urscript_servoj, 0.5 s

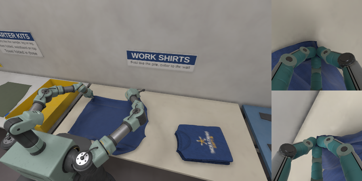R joints 93 34 -107 68 -133 47 43, 785 -276 144, 75 0 -66, -66 0 -75, 1, tips 0 -8 149, 8 4 149, -7 4 149. L joints 95 21 -120 60 -105 55 30, 736 201 61, 45 0 -89, 89 0 45, 2, tips 0 9 148, 7 -6 149, -8 -6 148. Torso joints 328. Base. Camera -148 -550 1045, 72 22 -66, 25 -97 -4
servoj([1.6298, 0.5972, -1.8678, 1.1948, -2.3223, 0.8164, 0.7447]) # right
rq_move(253) # right
set_thumb([0.000, -0.008, 0.149]) # right
set_index([0.008, 0.004, 0.149]) # right
set_middle([-0.007, 0.004, 0.149]) # right
servoj([1.6608, 0.3657, -2.1029, 1.0404, -1.8310, 0.9569, 0.5235]) # left
rq_move(251) # left
set_thumb([0.000, 0.009, 0.148]) # left
set_index([0.007, -0.006, 0.149]) # left
set_middle([-0.008, -0.006, 0.148]) # left
set_torso([0.328])
set_base([0.000, 0.000, 0.0000])

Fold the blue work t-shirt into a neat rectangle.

servoj([1.7940, 0.7172, -1.9466, 1.4906, -2.2839, 1.0012, 0.7542]) # right
rq_move(219) # right
set_thumb([0.000, 0.013, 0.136]) # right
set_index([-0.018, -0.010, 0.130]) # right
set_middle([0.018, -0.010, 0.129]) # right
servoj([1.7510, 0.4508, -2.1603, 1.3001, -1.9681, 0.9299, 0.7585]) # left
rq_move(223) # left
set_thumb([0.000, -0.013, 0.136]) # left
set_index([-0.016, 0.010, 0.130]) # left
set_middle([0.017, 0.009, 0.131]) # left
set_base([0.000, 0.000, 0.0002])
